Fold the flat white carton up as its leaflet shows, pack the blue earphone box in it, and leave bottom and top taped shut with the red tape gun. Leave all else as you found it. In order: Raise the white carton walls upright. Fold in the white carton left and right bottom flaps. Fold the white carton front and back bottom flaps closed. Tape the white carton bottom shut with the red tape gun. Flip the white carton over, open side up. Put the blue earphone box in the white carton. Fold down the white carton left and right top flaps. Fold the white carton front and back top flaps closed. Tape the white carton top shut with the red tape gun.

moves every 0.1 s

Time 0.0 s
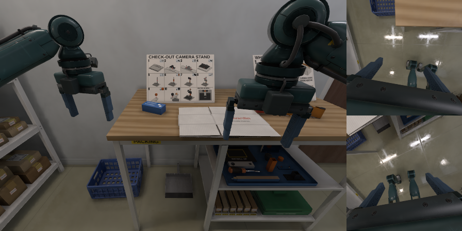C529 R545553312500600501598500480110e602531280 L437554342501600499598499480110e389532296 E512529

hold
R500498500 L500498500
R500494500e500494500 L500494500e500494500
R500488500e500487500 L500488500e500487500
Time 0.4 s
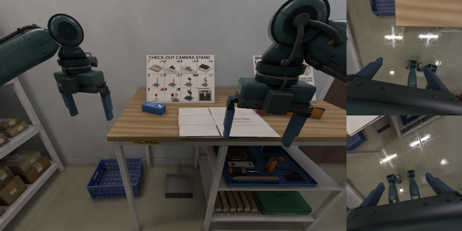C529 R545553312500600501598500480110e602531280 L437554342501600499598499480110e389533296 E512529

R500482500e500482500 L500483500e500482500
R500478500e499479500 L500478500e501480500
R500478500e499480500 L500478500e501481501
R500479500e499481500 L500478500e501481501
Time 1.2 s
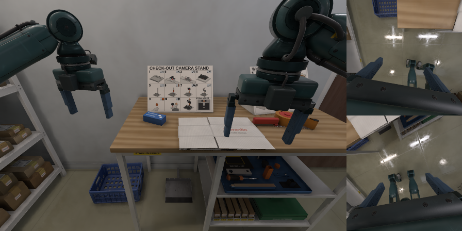C529 R545551312500600501598500480110e602530280 L437552342501600499598499480110e389532296 E512529

R500483500e500483500 L500483500e500483500
R500483500e500483500 L500483500e500483500
R500483500e500483500 L500483500e500483500
R500484500e500483500 L500483500e500483500
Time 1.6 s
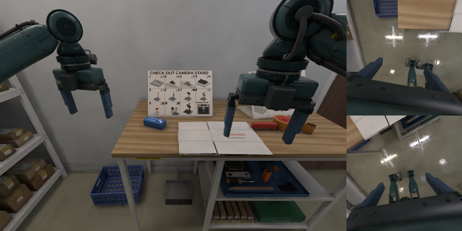C529 R545551312500600501598500480110e602529280 L437552342501600499598499480110e389531296 E512529

R500484500e500483500 L500484500e499483500
R500482500e500481500 L500482500e500481500
R500482500e500482500 L500482500e500482500
R500482500e500483500 L500483500e500483500
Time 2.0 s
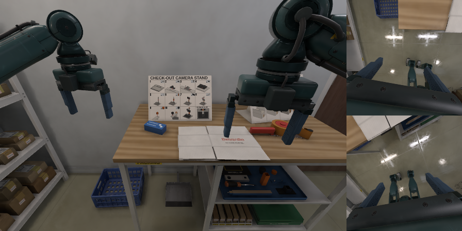C529 R545551312500600501598500480110e602530280 L437552342501600499598499480110e389532296 E512529

R500483500e500483500 L500483500e500483500
R500484500e500483500 L500484500e500483500
R500486500e501484500 L500485500e499483499
R500491500e502488500 L500491500e498487499
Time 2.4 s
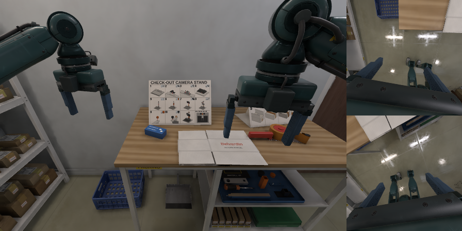C529 R545552312500600501598500480110e602530280 L437553342501600499598499480110e389531296 E512529

L500497500
R500499500
hold
hold
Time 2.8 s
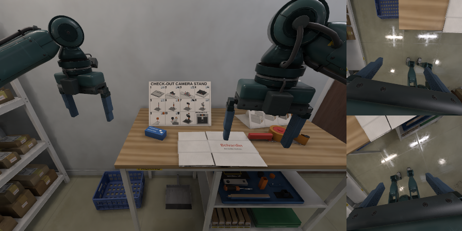C529 R545553312500600501598500480110e602531280 L437555342501600499598499480110e389532296 E512529

hold
hold
B503497502
B509492505
B514486508
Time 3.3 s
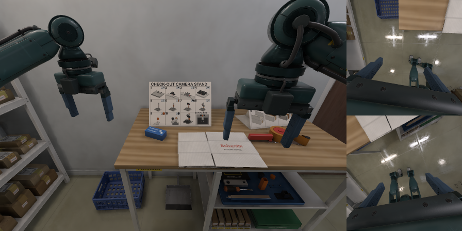C529 R545553312500600501598500480110e603531280 L437554342501600499598499480110e389532296 E512529

B520481511
B524477513
B528474515
B532470518
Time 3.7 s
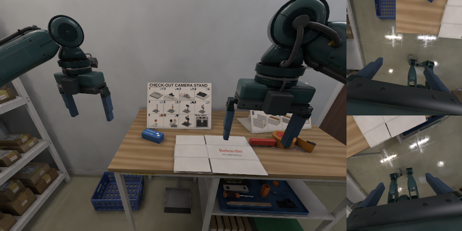C529 R545553312500600501598500480110e602531280 L437554342501600499598499480110e389532296 E512529

B535467520
B536466520
B537466520
B537466521
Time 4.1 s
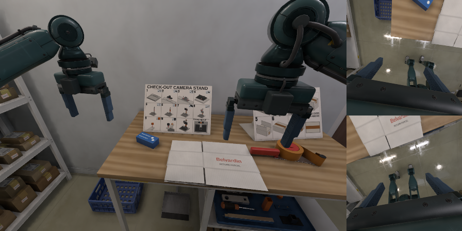C529 R545553312500600501598500480110e602531280 L437554342501600499598499480110e389532296 E512529

B536466521
B535468519
B532470518
B528473516
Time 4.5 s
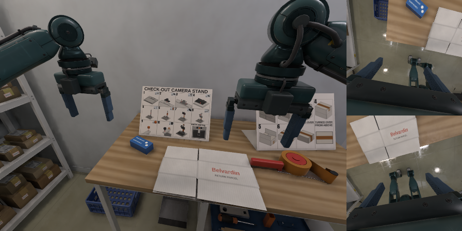C529 R545553312500600501598500480110e603531282 L437554342500600499598499480110e390532296 E512529

B524477514
B520481511
B515485509
B510490506
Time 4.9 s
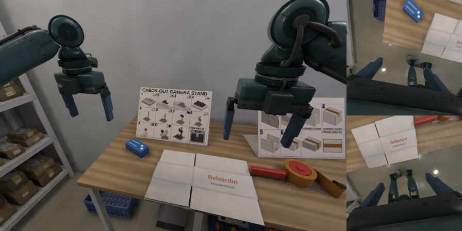C529 R545553312500600501598500480110e602531279 L437555342500600499598499480110e389532296 E512529

B505496502
hold
hold
hold
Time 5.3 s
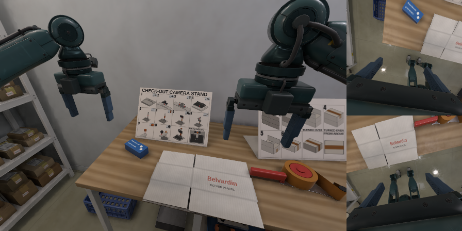C529 R545553312500600501598500480110e602531280 L437555342501600499598499480110e389532296 E512529

hold
hold
hold
E497505
E484525
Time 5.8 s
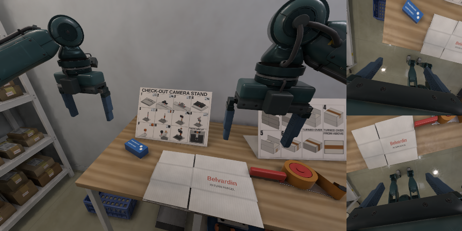C529 R545553312500600501598500480110e602531280 L437554342501600499598499480110e389532296 E512529

E467552
E456571
E457569
E471547
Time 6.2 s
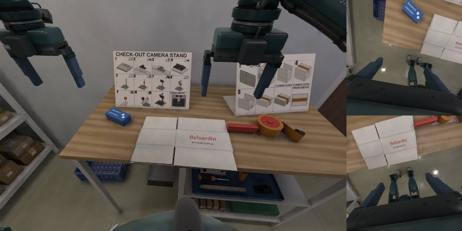C544 R531547320500600501600500495110e592525297 L419549333501600499600499495110e379526279 E503543

hold
hold
hold
hold
hold
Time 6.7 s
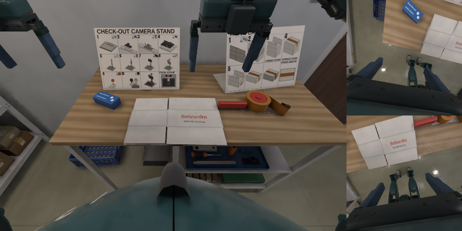C549 R526545322500600501600500501110e589523303 L414547329501600499600499500110e377525274 E500548

hold
R502503501500500500460 L502503501500502500460
R504508503500500500460e506499497 L503508503500505500460e500499500
R506515506500500500460e510497494 L506514505500508500460
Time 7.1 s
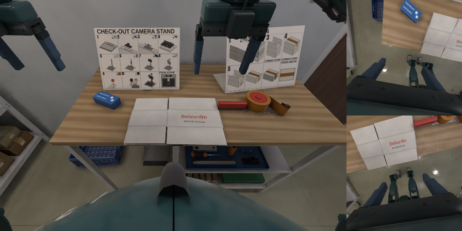C549 R527548323500600501600500501091e590523302 L415549330501600499600499495091e377525274 E500548

R508520508500500500460e512498493 L508518506500511500464e501501502
R509522509500500500460e512500493 L509522508500513500500
R509522510500500500460e511500493 L509522509500514500500
R510523510500500500460e511500494 L509523509500515500500
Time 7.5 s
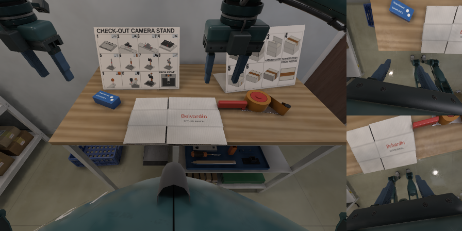C549 R531557327500600500600500501055e595522299 L419558334500600499597499475069e378526276 E500548

R510522511500500500460 L509522508500514500500
R510523510500500500460 L509522507500514500500
R510524510500501500460 L508523508500514500500
R509523509 L508522509501514500500
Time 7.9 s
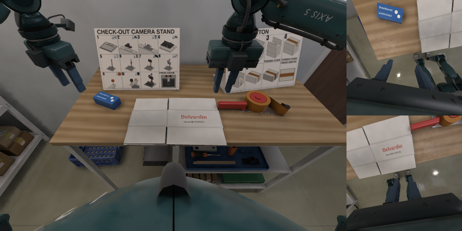C549 R535569332500600500600500500019e598527298 L423569338500600498589499455060e379530279 E500548

R510523509 L509522508501514500500
R510524510 L509522507500514500500
R510523510 L509523508500514500500
R510523510 L508524509500514500500
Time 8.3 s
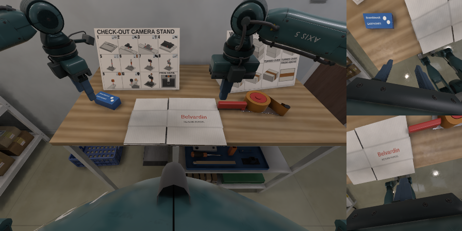C549 R540579336500600500600500500000e601532297 L427580342500600499577500436060e381533282 E500548

R509522510 L508523509500514500500
R510522510 L509522508500514499500
R510523511 L509522508500514500500
R509523511 L509522509500514500500
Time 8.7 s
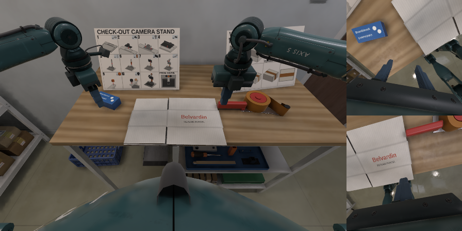C549 R543588340500600500600500500000e602537296 L431588345500600498563499423060e384537286 E500548

R509524510 L509523509500514500500
R509524510 L509523508501514500500
R509523510 L509522508501514500500
R509523510 L509523509500514500500
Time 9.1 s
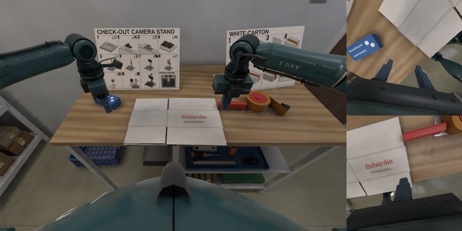C549 R548600345500600500600500500000e603542296 L435600350499600499543499409060e388542290 E500548

R510523510 L509523510500514500500
R510524510 L509523509500514500500
R510523510 L509522508500514500500
R510523509501501500500 L508522508501514500500
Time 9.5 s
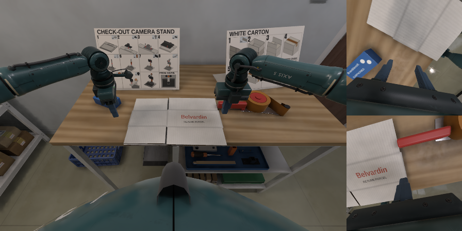C549 R552610350500600500600500500000e602546296 L440610354499600499522499402060e393546294 E500548

R510523509 L509522508501513500500
R509522509 L509520508500513500500
R508521509 L509519507500513500500
R506516507 L506515505500509500500
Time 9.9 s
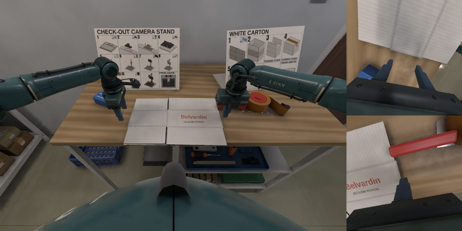C549 R556620354500600501600500499000e601551296 L444619357499600499502499400060e398551297 E500548

R503509504 L504509503500505500500
R501504501 L502504501
L501501500500501500500
L500500500
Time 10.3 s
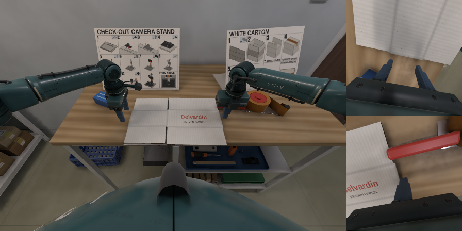C549 R557622354500600501600500499000e601552296 L444621357499600499499499400060e400552298 E500548

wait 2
R500501500 L500501500
R500502500 L501503500
R499505500 L502506500
R499507500 L503508501
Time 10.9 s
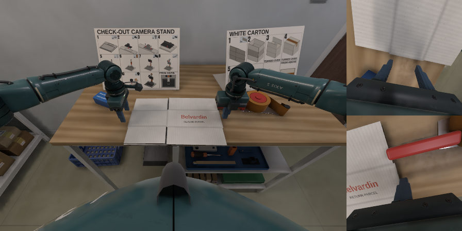C549 R557623354500600501600500499000e601552296 L445622358499600499499499400060e400553298 E500548

R499507500 L503508501
R499507499 L502508501
R499506500 L501506501e501499501
R499504500 L502504500
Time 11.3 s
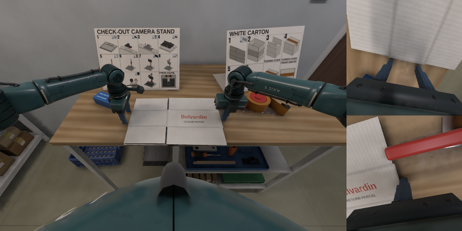C549 R556625354500600501600500499000e600553296 L446625358499600499499499400060e402553299 E500548

L502501500
hold
hold
hold
R501501500 L500501500
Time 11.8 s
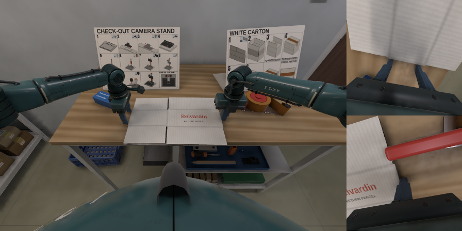C549 R556625354500600501600500499000e600553296 L446625358499600499499499400060e402553299 E500548

L500502500
R500501500 L500502500
R499501500 L500503500
R499502500
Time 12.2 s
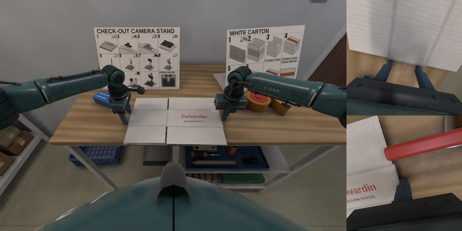C549 R556626354500600501600500499000e600554296 L446626358499600499499499400060e402553299 E500548

L500502499
hold
hold
hold
R498499500
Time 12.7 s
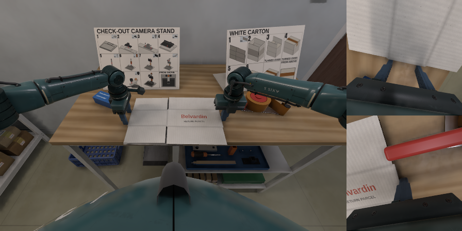C549 R556626354500600501600500499000e600554296 L446626358499600499499499400060e402553299 E500548

R497499500
R497500500
R497500500
hold
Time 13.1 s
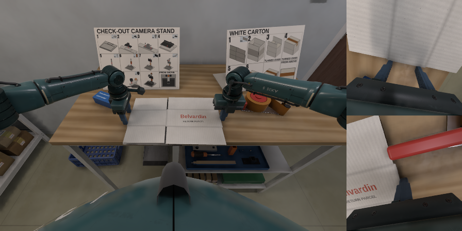C549 R555626354500600501600500499000e599554297 L446626358499600499499499400060e402553299 E500548

R499498500
R499496501
R499493501500500501500
R499492500
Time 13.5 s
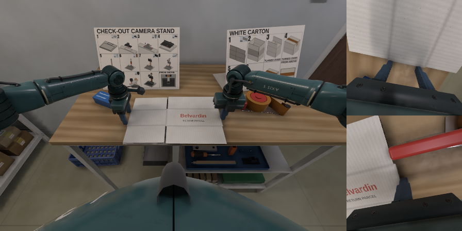C549 R555624354499600501600501499000e599553297 L446626358499600499499499400060e402553299 E500548

R499492500500500503500
R499493500500500504500
R499493500500500504500 L500501500
R499493500500500504500
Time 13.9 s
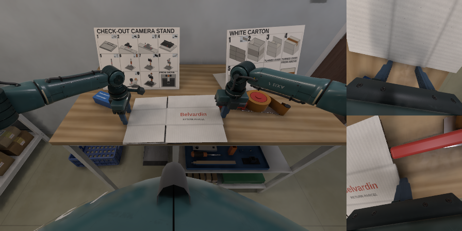C549 R555621354495600501600505499000e601552296 L446626358499600499499499400060e402553299 E500548

R499494500500500504500
R498495500500500504500
R498496500500500504500
R497495500500500504500
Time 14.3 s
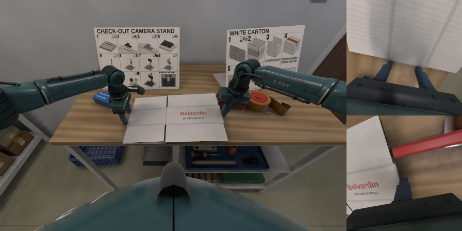C549 R554619354488599501599512499000e603552295 L446626358499600499499499400060e402553299 E500548

R497495500500500504500
R496496500500500504500
R495496500500500505500
R494496499500499505500
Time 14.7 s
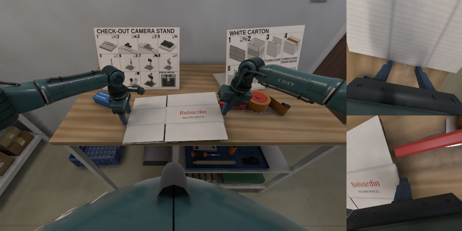C549 R553617354482598501598518499000e604552293 L446626358498600499499499400060e402553299 E500548

R494496499500499504500
R494496500499500504500 L501501500500500499500
R494495500499500505500
R493494500500500505500
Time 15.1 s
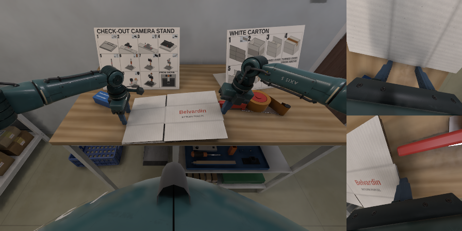C549 R553615354478598500598522499000e605552293 L445626358499600499499499400060e401553299 E500548

R493494500500500505500
R492494500500499505500
R491494500500499505500
R490494500500500506500
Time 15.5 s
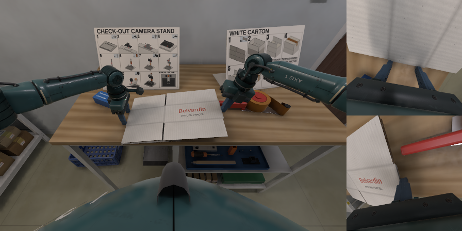C549 R551612354473596500596527499000e606552292 L445626358498600499499499400060e401553299 E500548

R490494500500500506500
R490494500500500505500
R490496500500500504500
R490498500
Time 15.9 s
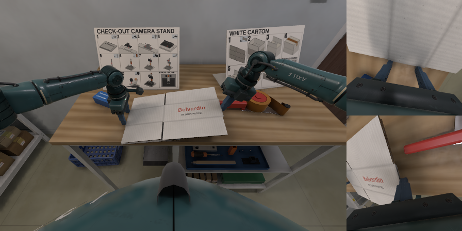C549 R550610354467595501595533499000e607552291 L444626358498600499499499400060e401553299 E500548

R491499500 L506501500
hold
hold
hold
R491500500500499503500
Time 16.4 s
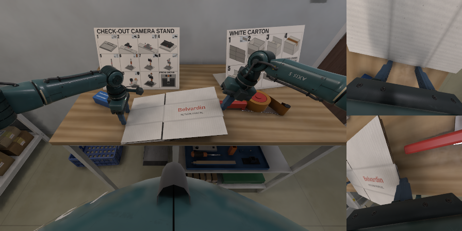C549 R550609354467594500594533499000e607551291 L444626358498600499499499400060e401553299 E500548

R490499500
R489497500500500503500
R487495500500500504500
R486495499500500505500
